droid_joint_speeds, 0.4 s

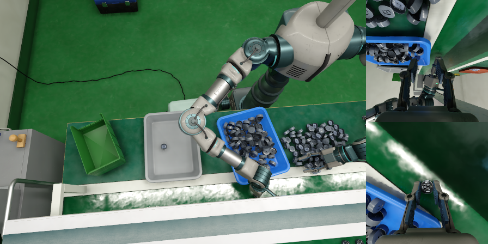R joints 83 55 -93 104 -105 58 13, 543 -229 35, 28 23 -93, 63 -77 0, 25. L joints 72 33 -73 111 81 -61 -14, 459 -34 119, 6 -64 -76, 100 9 0, 40. Torso joints 281. Base. Camera 513 -568 1079, -31 5 -95, 15 99 0

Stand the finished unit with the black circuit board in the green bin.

[0.02, 0.01, 0.01, 0.01, 0.02, 0.03, 0.00, 0.85, 0.00, 0.00, 0.00, 0.00, 0.00, 0.00, 0.00, 0.58, 0.000, 0.000, 0.000, 0.000]
